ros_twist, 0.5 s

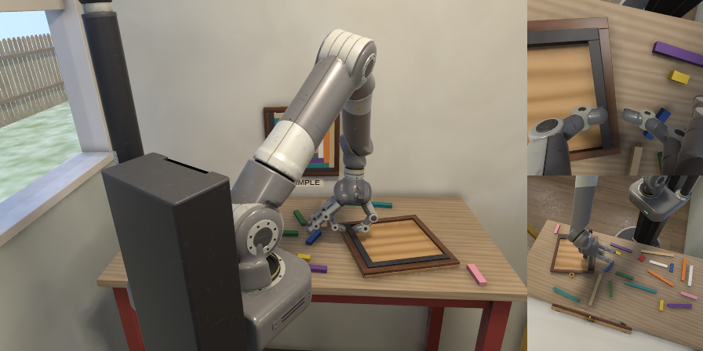R 549 56 908, -17 -4 -99, -63 77 8, 21, tips 0 -24 158, 30 124 158, 0 21 160, -30 124 158. Base. Camera -383 -481 1573, 66 63 -40, 67 -74 -6

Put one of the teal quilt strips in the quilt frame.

twist: {linear: {x: -0.064, y: 0.219, z: 0.003}, angular: {x: 0.00, y: 0.00, z: -1.08}}
gripper: {position: 0.022}
thumb: {thumb_x: 0.000, thumb_y: 0.000, thumb_z: 0.000}
index: {index_x: 0.000, index_y: 0.000, index_z: 0.000}
middle: {middle_x: 0.000, middle_y: 0.000, middle_z: 0.000}
ring: {ring_x: 0.000, ring_y: 0.000, ring_z: 0.000}
cmd_vel: {linear: {x: 0.000, y: 0.000}, angular: {z: 0.000}}
